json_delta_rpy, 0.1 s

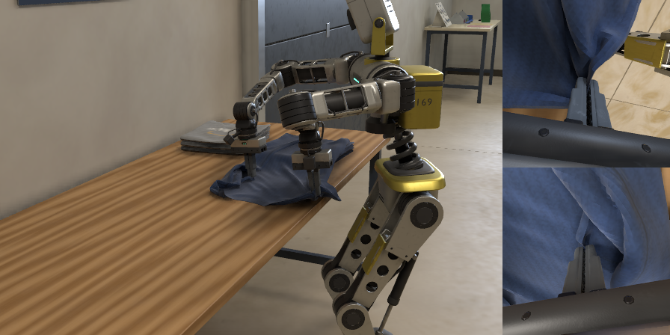R 419 -153 827, -10 6 -99, 83 -55 -12, 1. L 239 80 840, -12 7 -99, -93 35 14, 3. Base. Camera 499 1877 1457, -4 -96 -29, -100 4 -1

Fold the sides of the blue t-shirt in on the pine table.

{"right": {"position": {"x": -3.4, "y": 2.9, "z": 4.1}, "rotation": {"roll": -0.3, "pitch": -0.1, "yaw": -0.4}, "grip": 0.00}, "left": {"grip": 0.05}}
